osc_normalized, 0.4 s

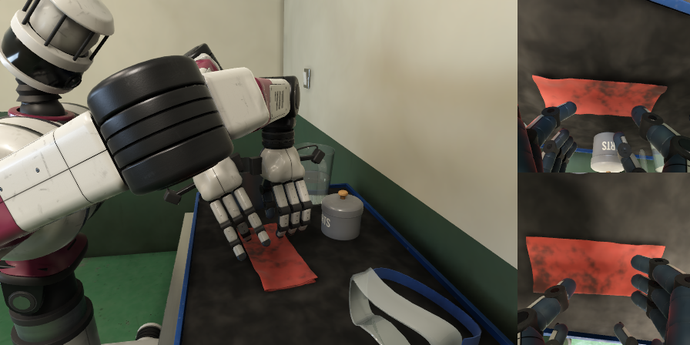R 546 -89 1041, 2 -6 -100, 33 -94 6, 62, tips 0 -41 145, 23 38 147, 0 39 147, -23 39 147. L 467 -93 1039, 36 8 -93, -18 98 1, 61, tips 0 41 145, 23 -99 133, 0 -39 147, -23 -103 129. Camera 441 -644 1341, 11 93 -34, 99 -12 -1

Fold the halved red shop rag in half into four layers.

[0.034, 0.042, -0.006, 0.061, 0.023, -0.179, 0.01, 0.000, 0.000, 0.000, 0.000, 0.000, 0.000, 0.000, 0.000, 0.000, 0.000, 0.000, 0.000, 0.011, -0.013, -0.001, 0.000, 0.000, 0.000, 0.01, 0.000, 0.000, 0.000, 0.000, 0.000, 0.000, 0.000, 0.000, 0.000, 0.000, 0.000, 0.000]
